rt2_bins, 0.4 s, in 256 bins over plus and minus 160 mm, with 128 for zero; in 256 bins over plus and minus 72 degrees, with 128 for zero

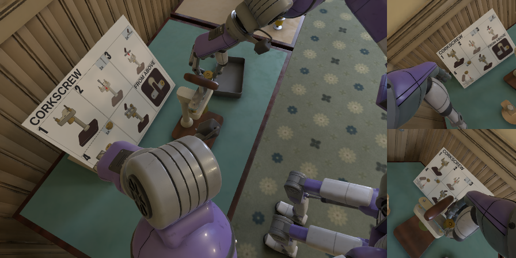R 552 -42 241, 1 0 -100, 93 37 1, 18, tips 15 30 124, 24 64 125, 6 63 125, -10 42 57. L 530 275 297, 0 0 -100, -100 0 0, 96, tips 15 12 123, 21 -106 124, 4 -106 125, -13 -107 122. Camera 375 330 702, 25 -40 -88, -87 -48 -3

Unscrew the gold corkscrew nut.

0 128 128 128 128 128 128 198 126 110 133 129 138 131 128 136 131 128 128 128 128 128 128 128 128 128 0 128 128 128 128 128 128 128 128 128 128 128 128
